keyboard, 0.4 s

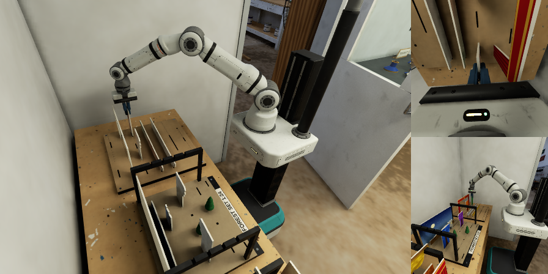R -370 664 991, 0 100 0, -89 0 -45, 4. Base. Camera 816, 4 63 77, 100 -6 0

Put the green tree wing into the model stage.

> d28 r71 s32 x4
